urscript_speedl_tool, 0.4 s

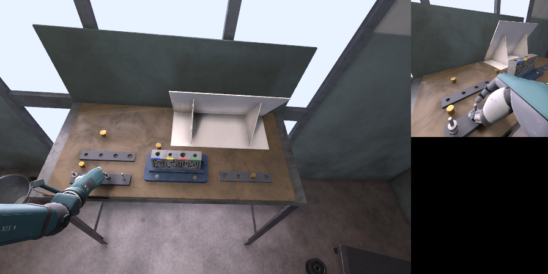R -332 717 344, -44 73 52, 76 0 65, 11, tips 15 28 125, 16 64 125, 6 44 74. Base. Camera 1638, 7 80 59, 100 -9 0

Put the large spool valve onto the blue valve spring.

speedl(in_tool([0.000, 0.000, 0.000, 0.00, 0.00, 0.00]), a=5)
rq_move(251)
set_thumb([0.000, 0.017, -0.003])
set_index([0.000, -0.012, 0.001])
set_middle([0.000, 0.000, 0.000])
set_base([0.000, 0.000, 0.000])
